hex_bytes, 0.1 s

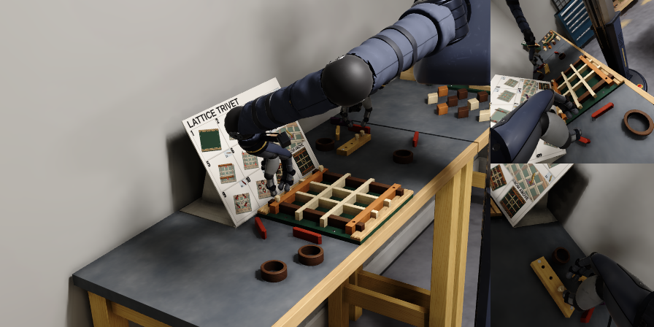R 306 791 2125, 0 100 -1, -97 0 24, 22, tips 15 28 124, 24 66 125, 6 66 125, -10 40 66, -21 39 59. L 37 724 1532, 0 100 0, -63 0 -78, 23, tips 15 -28 124, 24 -66 126, 6 -66 126, -10 -40 66, -21 -39 59. Base. Camera 866, -2 39 92, 100 6 0

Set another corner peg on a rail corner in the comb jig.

7FC7FF839800800800C50800800800800800800800800800800800800800800800800800800800800800C0B800800800800800800800800800800800800800800800800800800
